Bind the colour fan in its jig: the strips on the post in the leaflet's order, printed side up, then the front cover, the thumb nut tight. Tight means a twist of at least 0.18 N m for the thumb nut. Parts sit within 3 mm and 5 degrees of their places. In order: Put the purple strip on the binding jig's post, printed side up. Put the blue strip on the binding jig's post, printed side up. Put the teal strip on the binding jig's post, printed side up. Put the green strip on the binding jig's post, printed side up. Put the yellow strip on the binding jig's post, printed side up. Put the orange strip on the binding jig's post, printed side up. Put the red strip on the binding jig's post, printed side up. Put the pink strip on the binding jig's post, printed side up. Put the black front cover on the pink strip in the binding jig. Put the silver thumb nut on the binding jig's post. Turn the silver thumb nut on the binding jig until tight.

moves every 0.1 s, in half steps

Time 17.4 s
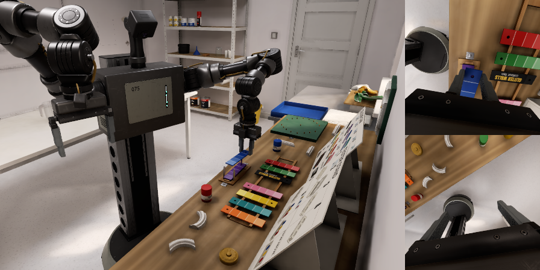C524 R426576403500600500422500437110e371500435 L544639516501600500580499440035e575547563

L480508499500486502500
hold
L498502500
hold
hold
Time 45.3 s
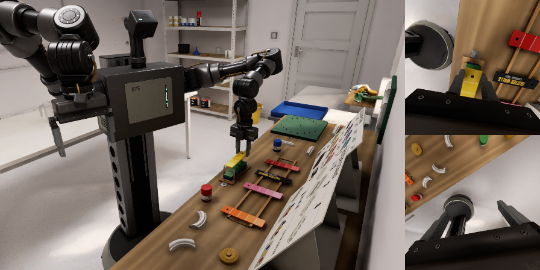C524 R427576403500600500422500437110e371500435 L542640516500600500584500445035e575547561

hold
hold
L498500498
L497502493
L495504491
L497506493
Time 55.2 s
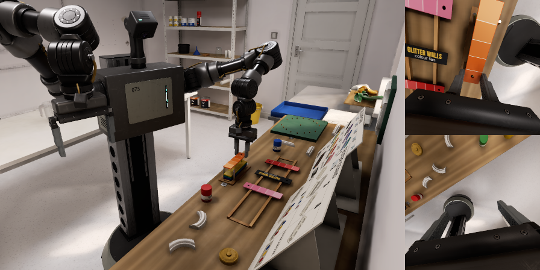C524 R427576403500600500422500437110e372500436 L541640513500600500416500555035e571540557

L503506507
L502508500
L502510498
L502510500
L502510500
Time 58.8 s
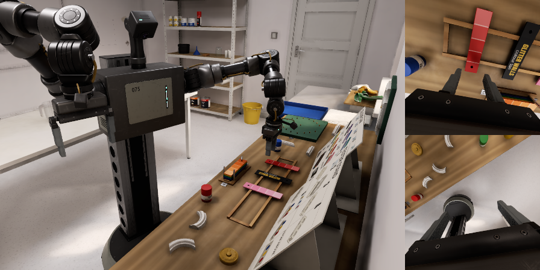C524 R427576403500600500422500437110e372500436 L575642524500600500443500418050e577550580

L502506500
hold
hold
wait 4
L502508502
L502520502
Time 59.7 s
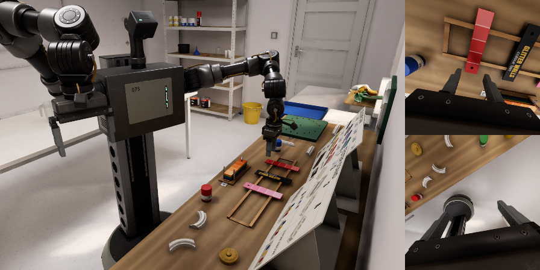C524 R427576403500600500422500437110e372500436 L575643524500600500445500416050e577551580

L502530502
L500536500e502512490
L500538500
L500534498
L500524500
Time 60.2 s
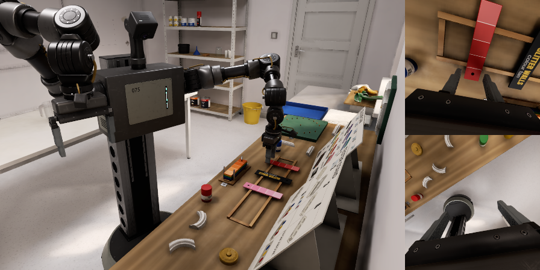C524 R427576403500600500422500437110e372500436 L575651524500600500445500416050e578555578

L500514500
hold
hold
L500500500500502500472
hold
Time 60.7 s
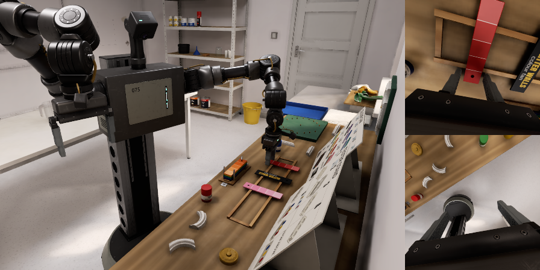C524 R427576403500600500422500437110e372500436 L576654524500600500445500417048e578556578

hold
hold
hold
hold
L498476502
L498452502
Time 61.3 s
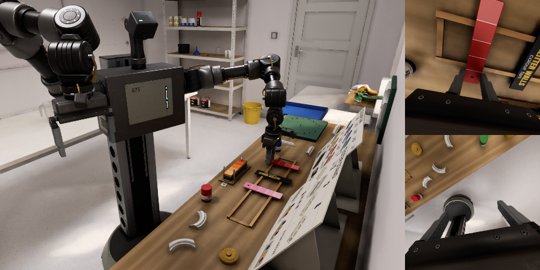C524 R427576403500600500422500437110e372500436 L575653524500600500445500417035e578556578

L496430499500504500500
L490424498500512500500
L471442492500536500500
L450468484502562500500e493468477
L435488478502586498500e494472461
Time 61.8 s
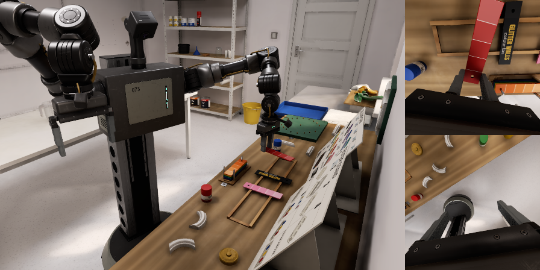C524 R427576403500600500422500437110e372500436 L568637522500600500420500440035e576547579

L427498473500598500500e495480455
L423502476500602500500e493488452
L422502478500602502500e491488450
L424506478500598502500e490492444
L429508475500590502500e489494440
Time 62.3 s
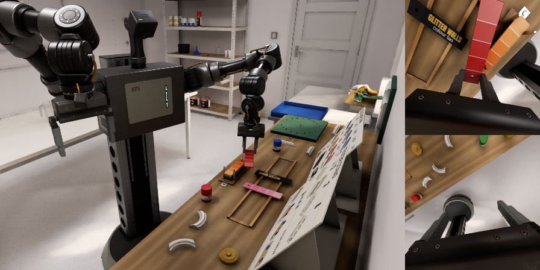C524 R427576403500600500422500437110e372500435 L548638516500600500404500527035e574543566

L443510479500570500500
L461510488500548500500
L481506495500526500500
hold
hold
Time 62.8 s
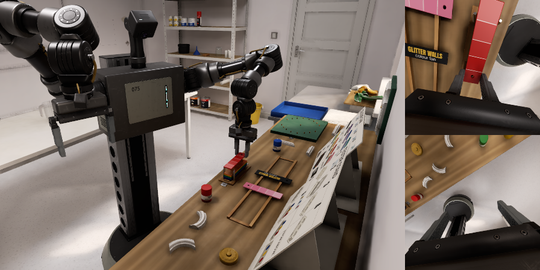C524 R427576403500600500422500437110e372500435 L541640513501600500416500555035e572542557

hold
L500500500
hold
hold
hold
L503502505
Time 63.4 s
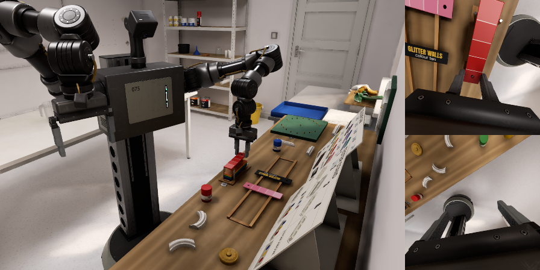C524 R427576403500600500422500437110e371500435 L541640513501600500416500554035e572543557

L505504509
L503506507500502502500
L500508502
L498510500500500500500
L500510500
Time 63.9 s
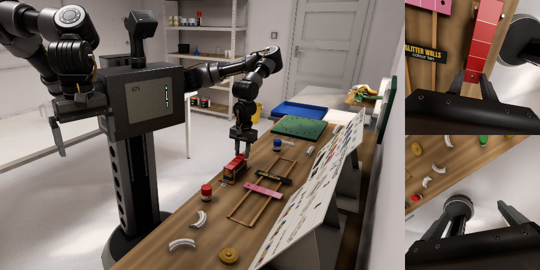C524 R427576403500600500422500437110e371500435 L541642514500600500416500555035e573544558

L500510500
L502510500
L502510500
L500510500
L500512500
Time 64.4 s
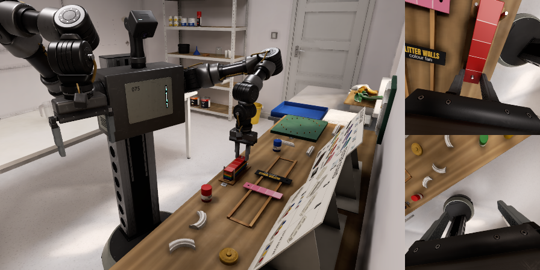C524 R427576403500600500422500437110e371500435 L541645514500600500416500555035e574546557

L500512500
L500510500
L500508500500500500515
L500506500500500500513
hold
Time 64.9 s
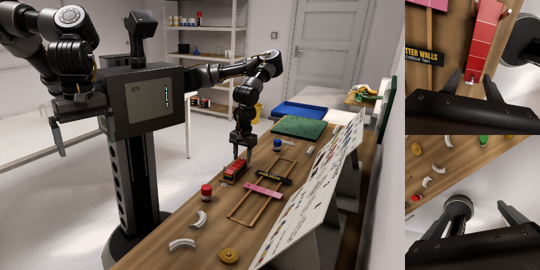C524 R427576403500600500422500437110e371500435 L542647514500600500417500555048e574548557

hold
hold
hold
L500488500
L500474500
L498464498500498500500
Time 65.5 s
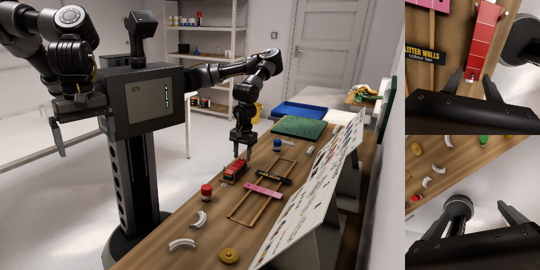C524 R427576403500600500422500437110e371500435 L542643514500600500416500555048e574547557

L499462494500494500504
L499470478500476500500e488474488
L500482458500452500500e484480469
L502492436500426500500
L504496418500406500500
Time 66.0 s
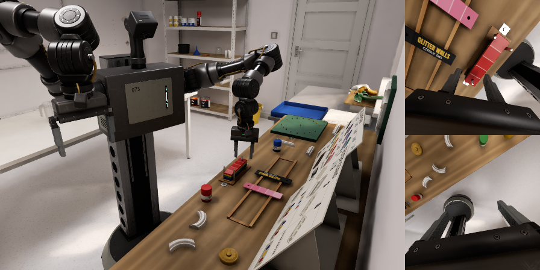C524 R427576403500600500422500437110e372500436 L542638504500600500401500516052e571542552

L503498413500398500500
L503502413500396500500
L505504416500398500503e476512434
L506508420500404500500e475516438
L505514430498418498500e478522446
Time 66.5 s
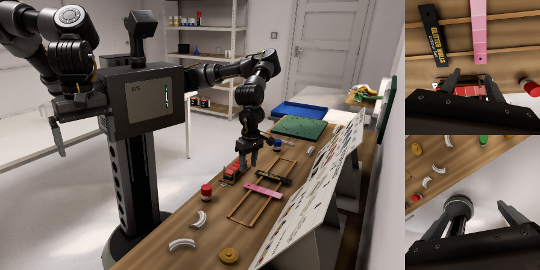C524 R427576403500600500422500437110e372500435 L543639481499600501427500432055e564545535

L504518448498438498495e484524459
L503514470498462500500e489518476
L502510488498482500500
L500508498
L498502498500500500500
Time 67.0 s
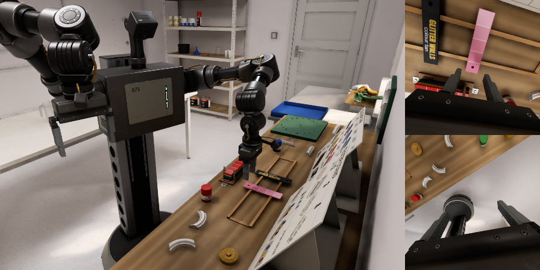C524 R427576403500600500422500437110e372500436 L543642476500600500445500416050e562549529

hold
L500500500
hold
hold
hold
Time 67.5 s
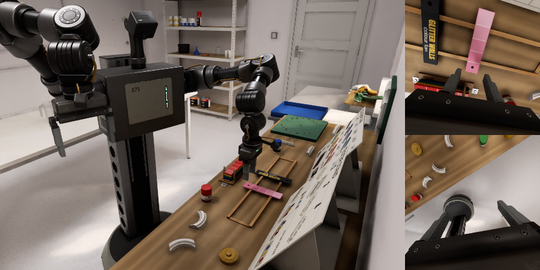C524 R427576403500600500422500437110e372500436 L543642476500600500445500416050e562549529

hold
hold
L500510502
L502520502
L502532502
L504536501
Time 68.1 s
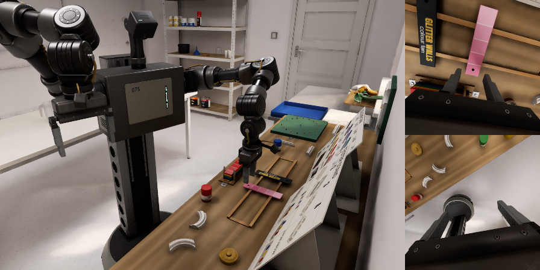C524 R427576403500600500422500437110e372500436 L543646476500600500445500416050e562552528

L500540500500502500500
L500536500
L498526500
L500514500
L500508500
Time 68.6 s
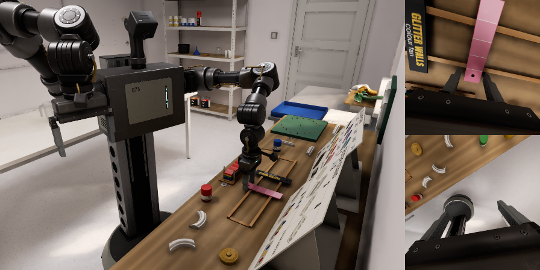C524 R427576403500600500422500437110e372500436 L543654476500600500444500417050e563557527

hold
hold
L500498500500500500472
hold
hold
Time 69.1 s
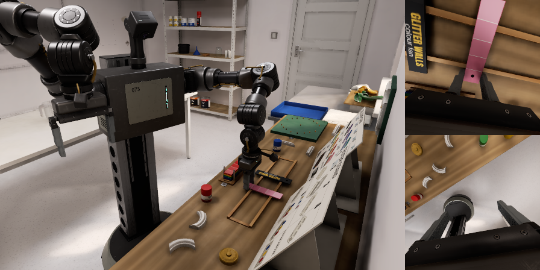C524 R427576403500600500422500437110e372500436 L543654476500600500444500417035e563558527

hold
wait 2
L500476500
L502452500
L502434502500504500500
L500430510500512500500
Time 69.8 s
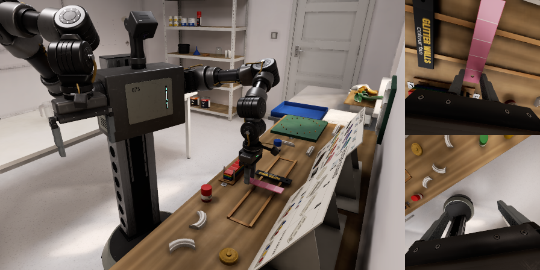C524 R427576403500600500422500437110e372500436 L544648476500600500444500417035e563552529

L497444530500536500500e505450531
L497468556500564500500e513458545
L496488576500586500500
L495498584500598500500
L495504588502602500500
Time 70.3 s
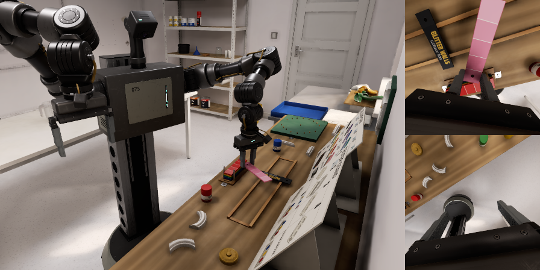C524 R427576403500600500422500437110e372500435 L543638491500600499407500464035e567543541

L493504586502602500500
L494506582502598500500e517492559
L494506576500590500500e516494555
L495506560500570500500e513500545
L498506540500548500500
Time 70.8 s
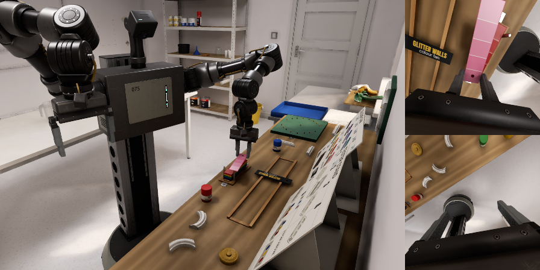C524 R427576403500600500422500437110e371500435 L541639511500600499410501544035e572542556

L499506520502526500500
L501502506
hold
L500500500500500500500
hold
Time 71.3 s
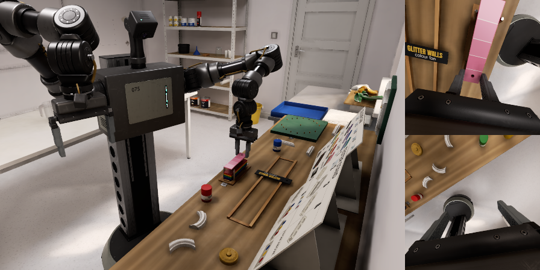C524 R427576403500600500422500437110e372500436 L541640514500600500416500555035e573543558

hold
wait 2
L501498504
L505498509
L503502509
L499506504
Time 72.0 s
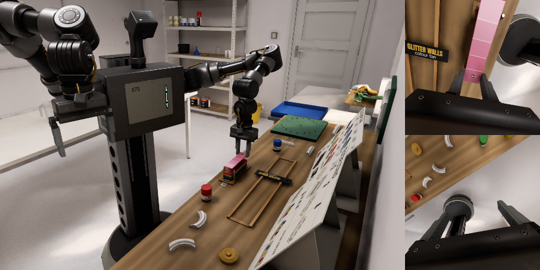C524 R427576403500600500422500437110e372500436 L542640515500600500416500555035e573543559

L498508500
L500510498
L500512500
L500512502
L500512500
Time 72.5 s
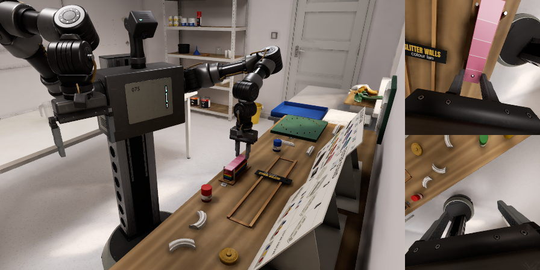C524 R427576403500600500422500437110e372500436 L542643515500600500416500555035e573545558

L502510500
L502508500500498500500
L502510500
L502512502
L500512502500498500514
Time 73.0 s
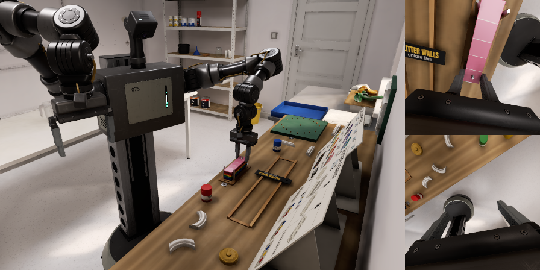C524 R426576403500600500422500437110e372500436 L542645515500600500416500555035e574547558

L500512502500498500513
hold
hold
hold
hold
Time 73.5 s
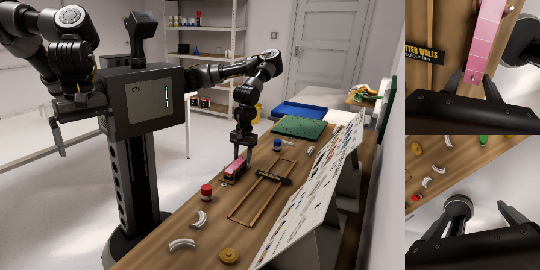C524 R427576403500600500422500437110e372500435 L542647515500600500416500554048e574548558

hold
hold
L502494500
L502490500
L500490500
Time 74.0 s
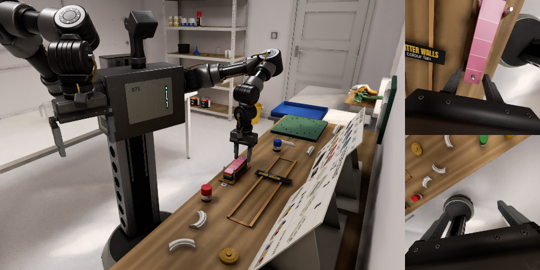C524 R427576403500600500422500437110e372500436 L542646515500600500416500554048e574547558

L498492500
hold
hold
L500500502500502500474
hold
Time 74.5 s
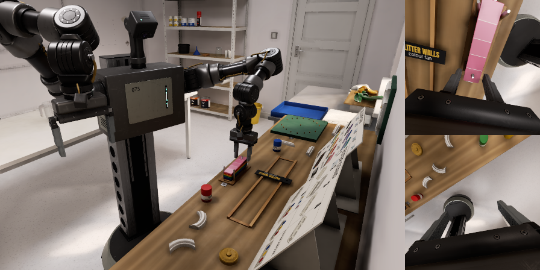C524 R427576403500600500422500437110e372500436 L542645515500600500416500554048e574546558

hold
hold
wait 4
L500500498
L500502498
L500504498
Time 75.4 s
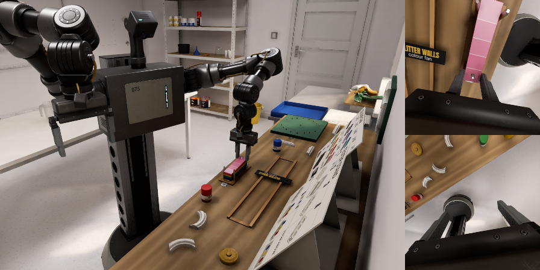C524 R427576403500600500422500437110e372500436 L542645515500600499416500555035e574547558

L500508500
L500508500
L500506500502498498500
L500504500502498498514
L500502500500500500513
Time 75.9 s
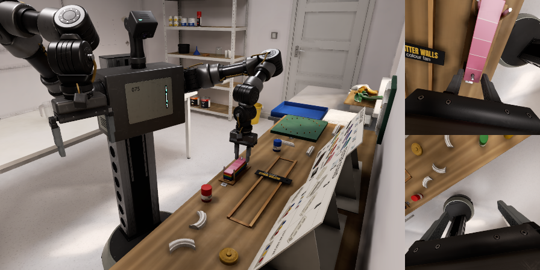C524 R427576403500600500422500437110e372500436 L542646515500600500416500554048e574548558

L500502498500500500500
hold
hold
hold
L500488502
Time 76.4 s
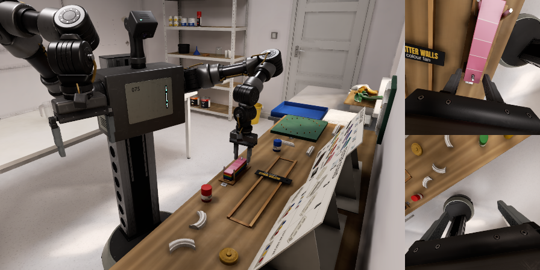C524 R427576403500600500422500437110e372500436 L542646515500600500416500554048e574548557

L500478502
L500468500
L507468497500494500504e493472507
L527474482500474500500
L550486467500450500500
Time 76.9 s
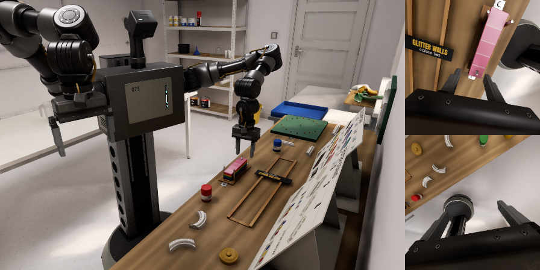C524 R426576403500600500422500437110e372500435 L545639512500600500410500543052e573542559

L572494450500426500500
L588498441500408500500
L595496432500398500500
L594496427500396500500e491512454
L594502427500398498503e488516444
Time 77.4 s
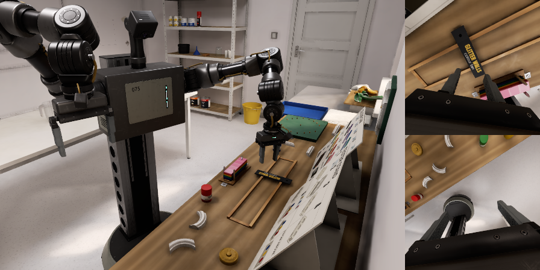C524 R427576403500600500422500437110e371500435 L569638495499600500408499460052e572545554

L593510433500402498500e487526439
L577516445500420498500
L557518460498440498495
L532514475498464498500
L514510488498482498500
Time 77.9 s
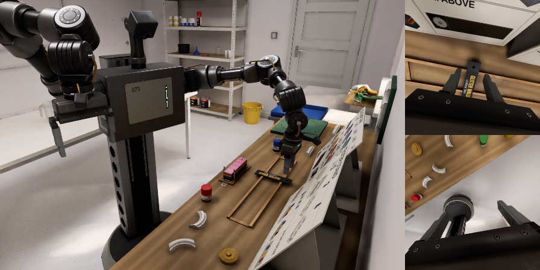C524 R427576403500600500422500437110e372500436 L584642484500600500445500417050e569552541

hold
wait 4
L500500500
hold
hold
L498510500
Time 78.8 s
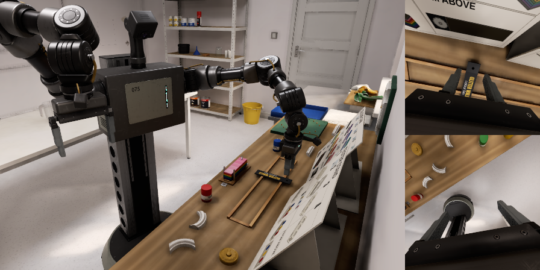C524 R427576403500600500422500437110e372500436 L584642484500600500445500416050e569553540

L498520498
L498530498
L500536498502502500500
L500538500
L500536498500500500500
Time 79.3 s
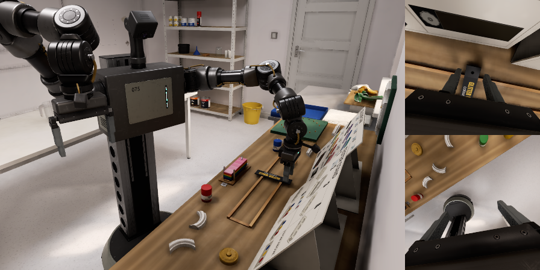C524 R427576403500600500422500437110e372500436 L584650483500600501445501417050e569558538

L500526500
L500516500
hold
hold
L500500500500500500472
